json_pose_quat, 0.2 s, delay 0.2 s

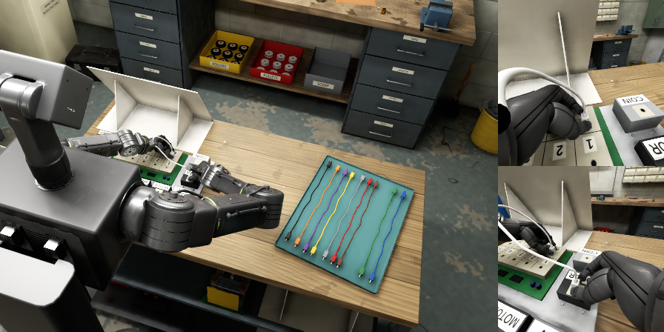R 549 -42 55, -4 63 -77, 100 0 -5, 1, tips 14 30 104, 15 48 105, 6 38 52, -8 37 47, -18 35 43. L 628 69 49, 10 -59 -80, -99 -17 -1, 1, tips 14 -30 104, 15 -48 106, 5 -38 53, -9 -36 47, -18 -35 43. Base. Camera -356 -470 1214, 65 16 -74, 29 -95 5
{"right": {"position": [0.549, -0.042, 0.055], "rotation": [0.254, -0.673, -0.659, -0.219], "gripper": 0.001, "thumb": [0.014, 0.030, 0.104], "index": [0.015, 0.048, 0.105], "middle": [0.006, 0.038, 0.052], "ring": [-0.008, 0.037, 0.047], "little": [-0.018, 0.035, 0.043]}, "left": {"position": [0.628, 0.069, 0.049], "rotation": [0.201, 0.725, -0.613, 0.242], "gripper": 0.001, "thumb": [0.014, -0.030, 0.104], "index": [0.015, -0.048, 0.106], "middle": [0.005, -0.038, 0.053], "ring": [-0.009, -0.036, 0.047], "little": [-0.018, -0.035, 0.043]}, "base": [0.000, 0.000, 0.000]}

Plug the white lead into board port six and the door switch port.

{"right": {"position": [0.548, -0.041, 0.048], "rotation": [0.254, -0.673, -0.660, -0.217], "gripper": 0.000, "thumb": [0.015, 0.055, 0.093], "index": [0.018, 0.024, 0.093], "little": [-0.019, 0.035, 0.042]}, "left": {"rotation": [0.201, 0.725, -0.613, 0.241], "gripper": 0.000, "thumb": [0.020, -0.047, 0.097], "index": [0.016, -0.030, 0.097], "ring": [-0.009, -0.035, 0.047], "little": [-0.018, -0.035, 0.042]}}
